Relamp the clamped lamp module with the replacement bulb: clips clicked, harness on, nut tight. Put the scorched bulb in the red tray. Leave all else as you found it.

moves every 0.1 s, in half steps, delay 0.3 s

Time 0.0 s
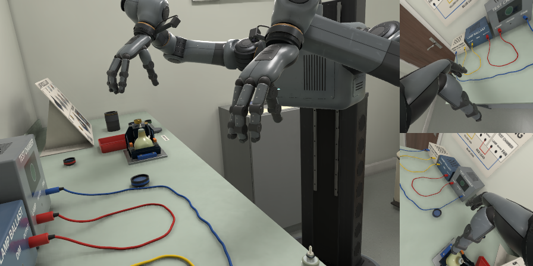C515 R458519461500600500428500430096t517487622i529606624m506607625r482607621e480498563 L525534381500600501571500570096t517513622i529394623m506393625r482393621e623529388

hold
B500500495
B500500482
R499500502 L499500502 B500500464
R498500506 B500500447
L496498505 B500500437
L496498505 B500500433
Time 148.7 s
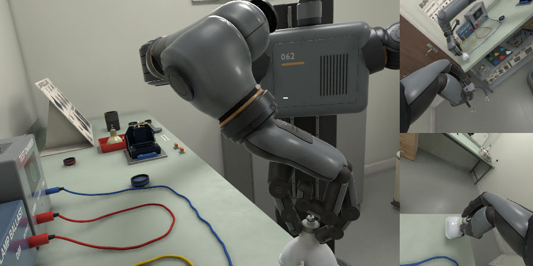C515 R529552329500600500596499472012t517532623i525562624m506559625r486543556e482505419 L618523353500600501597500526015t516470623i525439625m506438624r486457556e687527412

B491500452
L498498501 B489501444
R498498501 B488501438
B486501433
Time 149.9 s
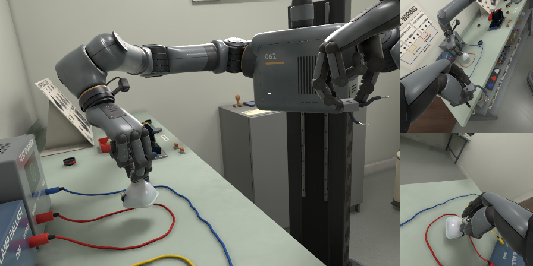C515 R463552389500600500570499429012t517532623i525562624m506559625r486543556e466505490 L553523366500600501597500476015t516470623i525439625m506438624r486457556e642527385

B486501433
B488501439
L503500499 B489501446
R502500496 B491501454
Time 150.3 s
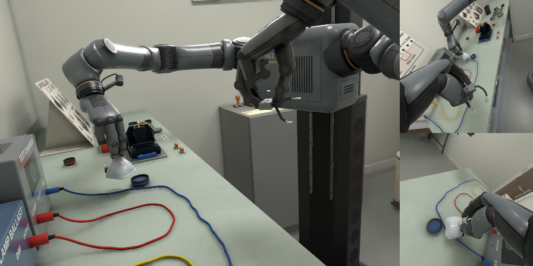C515 R444552431500600499550499413012t517532623i525562624m506559625r486543556e473505530 L524523386501600501587500452015t516470623i525439625m506438624r486457556e613527380

Rm500487493 B493501463
B495501474
L502500496 B496500483
R501498496 L504500495 B498500492
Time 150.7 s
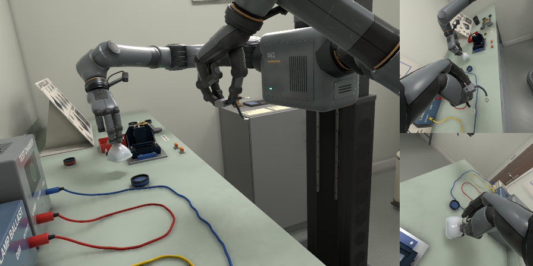C515 R437552458500600499535499406012t517532623i525562624m506559625r486543556e481505550 L510523401501600501579500438015t516470623i525439625m506438624r486457556e598527381

L503500497t504481494
hold
hold
R500500500
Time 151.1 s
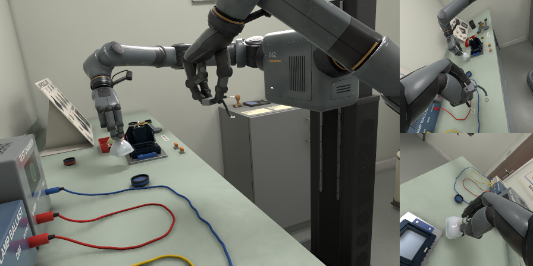C515 R437552465500600499531499405012t517532623i525562624m506559625r486543556e484505553 L507523405501600501576500435015t516470623i525439625m506438624r486457556e595527382

hold
hold
R503498503500514500500
R505496508500528500500
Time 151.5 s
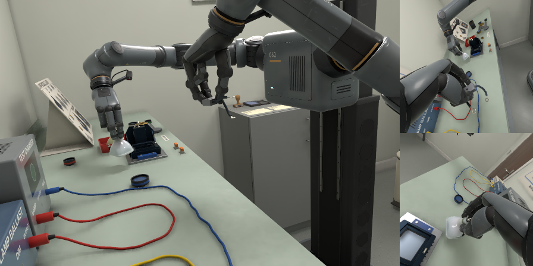C515 R437552465500600499531499405012t517532623i525562624m506559625r486543556e484505553 L507523405501600501576500435015t517470623i525439625m506438624r486457556e595527382

R509496516500542500500
R511494521499554502500
R513494522499566502500
R515492523500574500500e521456562
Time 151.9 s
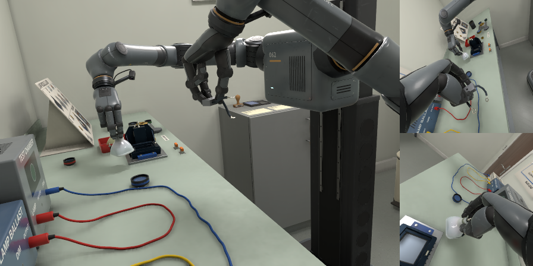C515 R437552465500600500521500402012t517532623i525562624m506559625r486543556e484504557 L506523405501600501576500435015t517470623i525439625m506438624r486457556e595527382

R517492524500576500500e521460551
R517492524499578502500 L497500503
R517494524497578501500 L482500519500504500500
R514492525498578499500t502519494m500486493 L464500538500508500500
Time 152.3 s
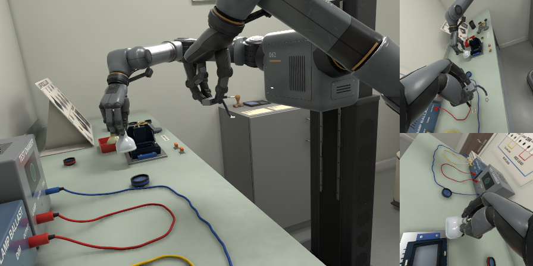C515 R440550471499600500466500406012t517532623i525562624m506559625r486543556e488495575 L507523405501600501576500435015t517470623i525439625m506438624r486457556e595527382

R512492524500580500500 L445500554500512500500
R510492523502580501500e496490483 L434500565499516502500
R510492523502580501500e492490471 L431500568499516502500
R511492521499576502500e490490464 L434500566499516502500
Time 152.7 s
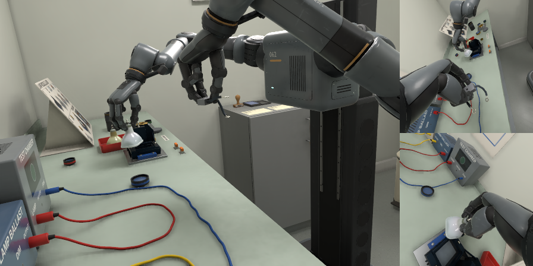C515 R444549476499600500420499440012t517531623i525562624m506559625r486543556e490494578 L501523410501600501573500432015t517470623i525439625m506438624r486457556e586526383

R511494521500572500500 L433498568499516502500
R509496521502562501500 L433498568499514502500
R509502521502546501500 L443500559500512500500
R511508521503532499500 L457500545500510500500
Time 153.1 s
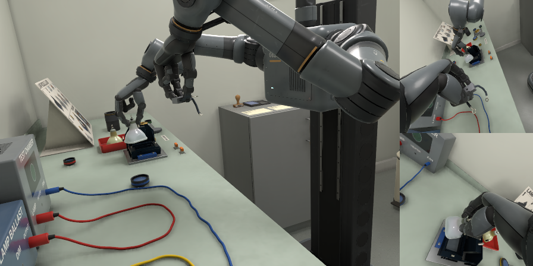C515 R447547481498600501400498494012t517531623i525562624m506558625r486543556e488492572 L486523425501600501564500423015t517470623i525439625m506438624r486457556e569524389

R514520529503518499500 L477498526499506502500
R515528534
R508518523
R503504508
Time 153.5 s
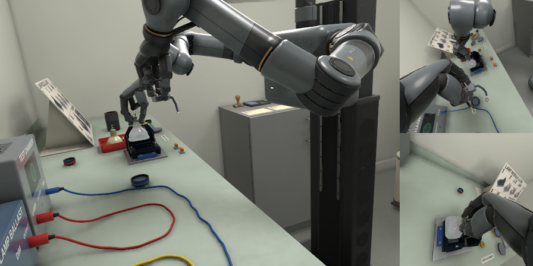C515 R449548486498600502403498525012t517531623i525562624m506558625r486543556e488493570 L475523437502600500557499418015t517470623i525439625m506438624r486457556e558522395

R500502500501500498500
hold
Rt500519493i499491497m500487492 L500500500
R502498501
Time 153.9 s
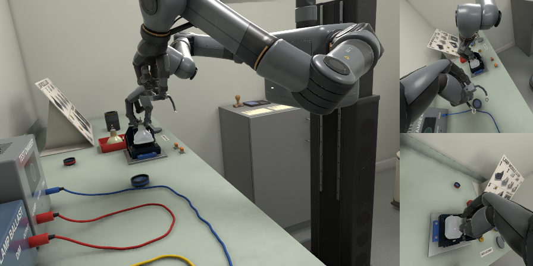C515 R450552490498600502404498526012t517531623i525562624m506558625r486543556e488494573 L475523437501600500557499418015t517470623i525439625m506438624r486457556e558522395

hold
hold
R500504500501496503500 Lt502481494
R499510502502492505500
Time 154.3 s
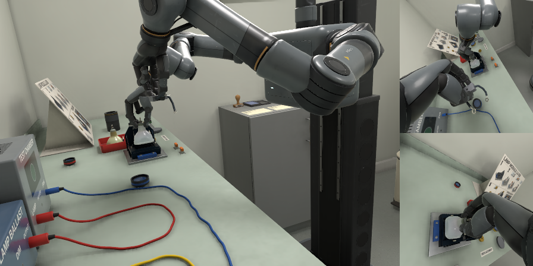C515 R450552490499600502404498526012t517531623i525561624m506558624r486543556e488494573 L475523437501600500557499418015t517470623i525439625m506438624r486457556e558522395

R499514502503492503500
R499514502501494503500
R498516499
R500516500
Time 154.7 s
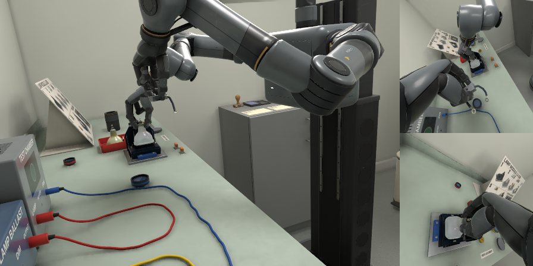C515 R450554490496600504403496523012t517531623i525561624m506558624r486543556e488494573 L475523437501600500557499418015t516470623i525439625m506438624r486457556e558522395

R500510500
Rt501515496i500494498m500490495
Rt500505499i500498499m500496498
Rt500499500i500501500m500501500
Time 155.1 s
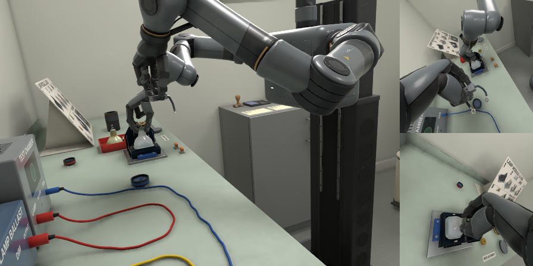C515 R450557490495600504402495521012t517531623i525561624m506558624r486543556e488496573 L475523437501600500557499418015t516470623i525439625m506438624r486457556e558522395

Rt500499500i500501500m500502500
Rt500498500i500502500m500502500
Rt500498500i500502500m500502500
Rt500494500i501506500m500507500r500499502
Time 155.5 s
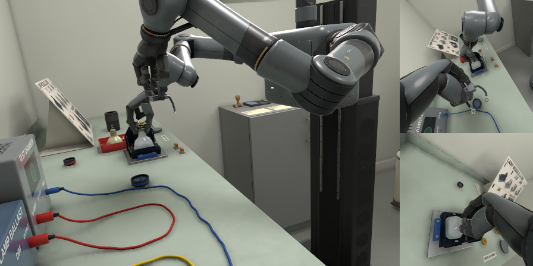C515 R450557490495600504402495521015t517530623i525563624m506560624r486543556e488496573 L475523437501600500557499418015t516470623i525439625m506438624r486457556e558522395

Rt500493500i501510500m500511500r500499505 Li500510496
Ri501507500r500498507
Ri500503500r500498506
Rr500499505
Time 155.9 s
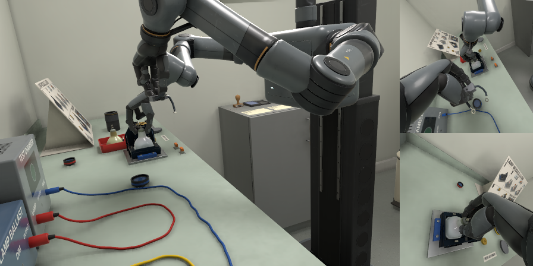C515 R450557490496600504402495521023t517526623i525567624m506564624r487542557e488496573 L475523437501600500557499418015t516470623i525439625m506438624r486457556e558522395

Rr500500504
hold
hold
R500470500
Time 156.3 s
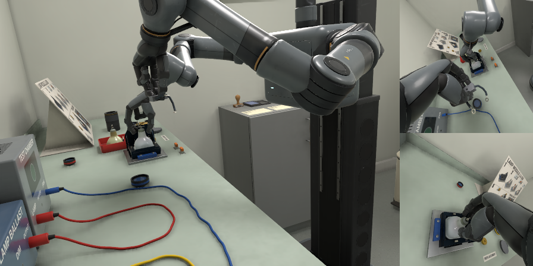C515 R450557490496600504402495521034t517522623i526572624m506572624r487540565e488496573 L475523437501600500557499418015t516470623i525439624m506438624r486457556e558522395

R500444500500498500500e507474505
R504448501500482500500e514472520
R509468504501462498500e519482540
R510480506501444498500e527490558
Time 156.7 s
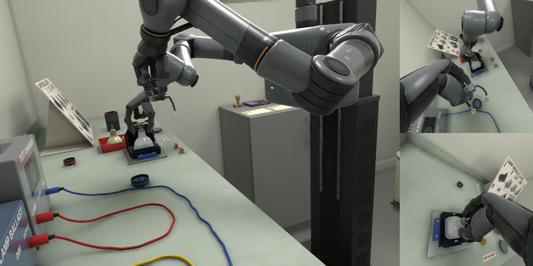C515 R449553490495600503402495521034t517521623i526572624m506572624r487540567e489493574 L475523437501600500557499418015t516470623i525439624m506438624r486457556e558522395

R510484508499436497500e533492564
R510488508499436497500e534494561
R509490504498444499500
R507492503498458499500
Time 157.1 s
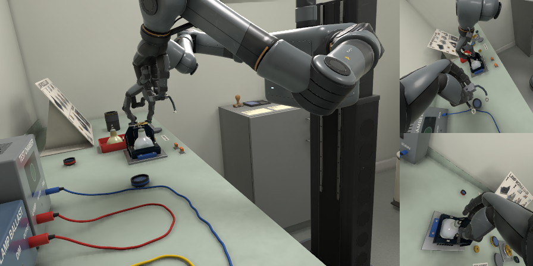C515 R451546491495600503401496489034t517521623i526572624m506572624r487540567e494490585 L475523437501600500557500418015t516470623i525439624m506438624r486457556e558522395

R506494502499470497500
R502496501498484499500
hold
R500500500500500500500
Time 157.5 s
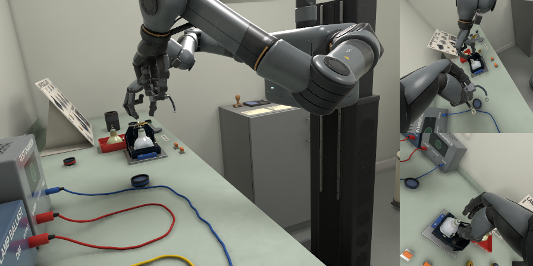C515 R453544492496600501411496455034t517521623i526572624m506572624r487540567e499490592 L475523437501600500557499418015t516470623i525439624m506438624r486457556e558522395

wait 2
Rt500496501i500505502m500496498
Rt500486502i501516503m500484488
Rt500475501i502526501m500474470
Rt500471498i502527498m500477461
